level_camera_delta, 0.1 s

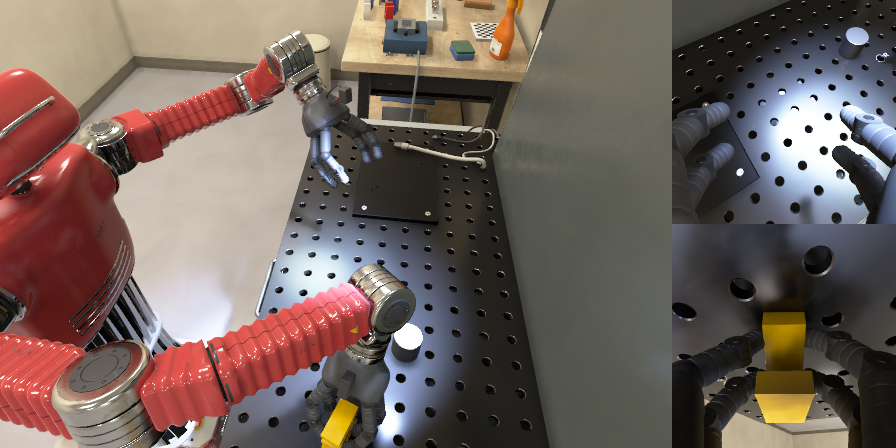R 3 676 214, -22 88 -41, 88 0 -47, 23, tips 18 -19 146, 18 20 146, -18 20 145, -18 -20 145. L 35 513 644, 52 72 -46, -66 0 -75, 85, tips 18 51 147, 18 -50 147, -18 -50 147, -18 50 147. Camera 703, 0 72 69, 100 0 0

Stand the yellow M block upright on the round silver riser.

R500496500500500500485t500524489i500466483m500466483r500533484 L500500500500500500501t500500500i500500500m500500500r500500500
